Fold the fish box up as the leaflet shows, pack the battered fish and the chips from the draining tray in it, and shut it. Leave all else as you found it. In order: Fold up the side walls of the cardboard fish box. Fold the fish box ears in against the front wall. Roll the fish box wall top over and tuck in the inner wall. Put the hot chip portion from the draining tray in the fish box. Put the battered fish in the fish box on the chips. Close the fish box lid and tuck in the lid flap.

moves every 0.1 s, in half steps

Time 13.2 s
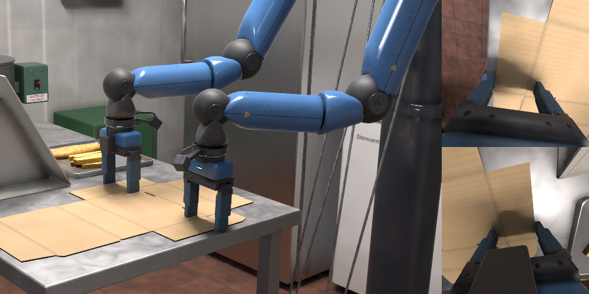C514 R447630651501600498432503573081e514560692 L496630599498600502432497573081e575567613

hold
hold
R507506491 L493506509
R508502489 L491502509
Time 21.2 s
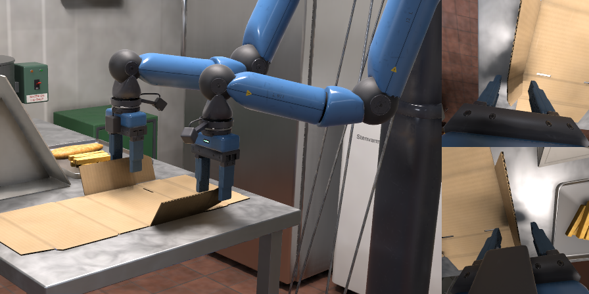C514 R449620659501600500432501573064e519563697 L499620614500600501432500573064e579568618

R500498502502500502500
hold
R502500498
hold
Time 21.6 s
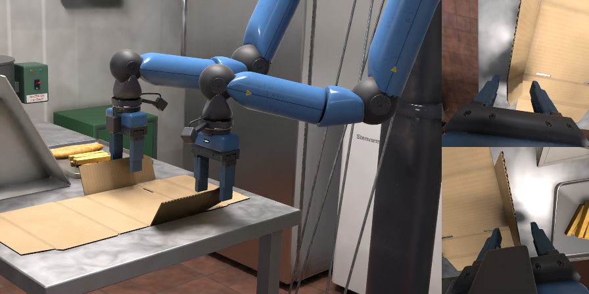C514 R449620659500600500432499573064e519563697 L499620614500600501432500573065e579568618

hold
hold
R516498516500500500496 L498498498500500500495
R532498533500500500460 L500498498500500500460
R541500536500500500460 L514500516500500500460
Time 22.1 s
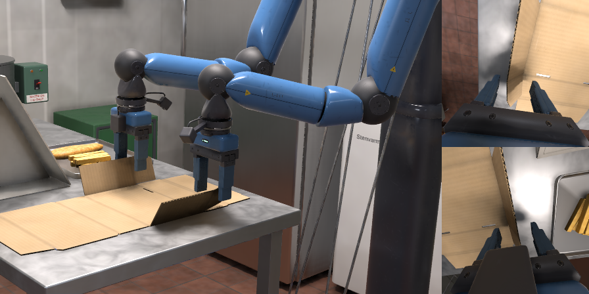C514 R452620662500600500432499573059e523565699 L499620614500600501432500573057e579568617

R544502531500500500460 L525502534500500500460
R535502513500500500463 L514502530500500500466
R519500493500502498500 L495502520
R510500485510506487500 L484502514505494495500
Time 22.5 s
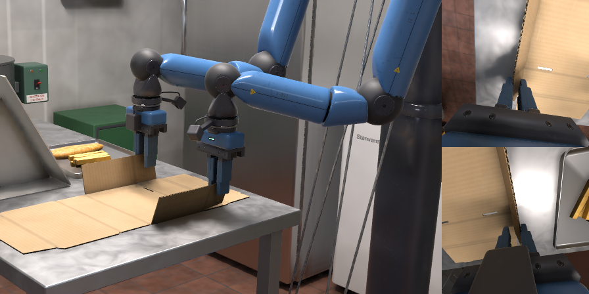C514 R459620666499600500432499573024e529567703 L502620619500600500432500573016e581569619

R506502485519514479500 L484502510507486491500
R507504483515528482500 L485506506505472495500
R507506483505544493500 L483506506502454498497
R509506481500562498500 L482508510502436498500
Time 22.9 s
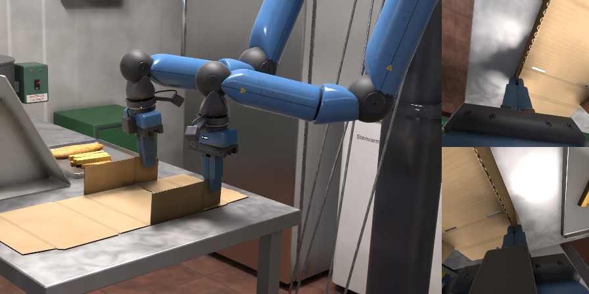C514 R461619662511599508444499583005e523565698 L498620622503600504421500561004e576568619

R507506479500578500500 L481508507500424498504
R504504474500586498500 L477508505500414498500
R500504472498590498500 L474508500502408498500
R496504469498592500500 L472508496502408498500
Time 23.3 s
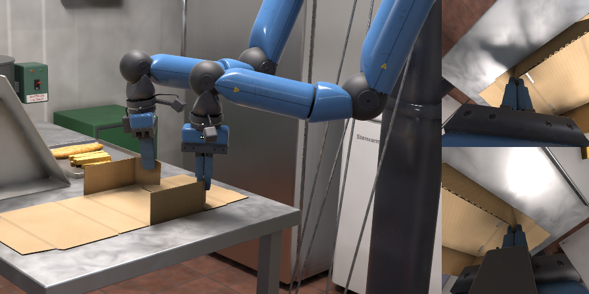C514 R462619657514599499508500600006e523565698 L493620624499600505400500498006e573567619

R492504471500594500500 L473508490500408498500
R488504472500594500500 L474506484500406500500
R483504475498592500500 L476506482500408500500
R480504481498588500500 L481506479502412500500
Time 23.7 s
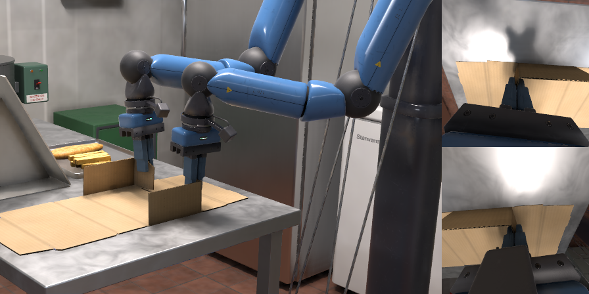C514 R460619651509599491571500570006e523565698 L488620621497600504424500434007e569565619

R478504485500584500500 L483504477502416500500
R477504489500580500500 L487504476500420500500
R477504493500572500500 L491504477500426500500
R480504497500558500500 L495504479500442500500
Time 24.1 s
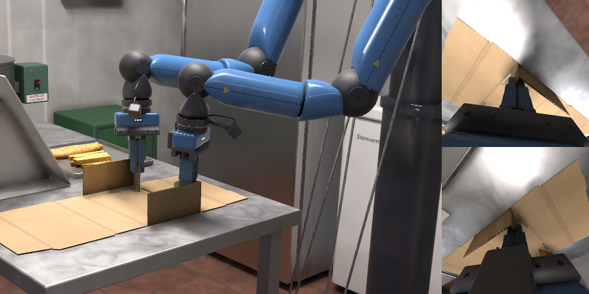C514 R455619649503599487598500518006e523565697 L485620617494600502475501403007e568565618

R486506498500540500511 L496504485500460500509
R494506499500514500500 L497504492498486500500
R502506500500486500529 L498504500498514500528
R512504502500448500500 L502504512500552498500
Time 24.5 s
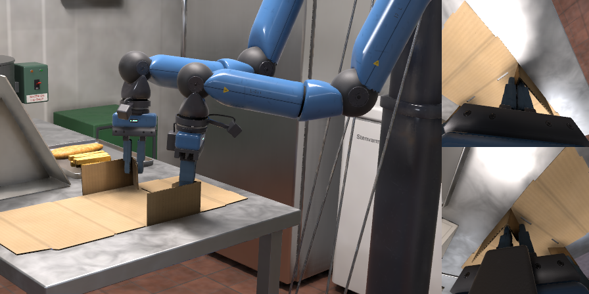C514 R454620649501599487600499506025e522565697 L485620615494600501487500401013e568565618

R521500505500416500500 L509502521500584498500
R526492514498402500500 L515492524500598500500
R523478520498402500500 L519480521500598502500
R515452520500414500500 L522454515500586502500
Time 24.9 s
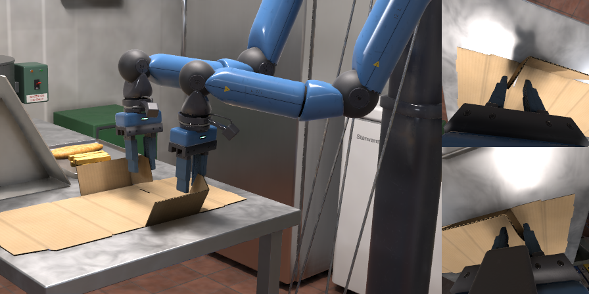C514 R459618651510599490574500568034e523565698 L487619620496600504427500431035e570565618

R508432517500428502536 L520432505500570500540
R514440514497428504500 L503442490500556498540
R525462510495422507500 L487466476500546498540
R535480509495420509500 L478484467500542498540
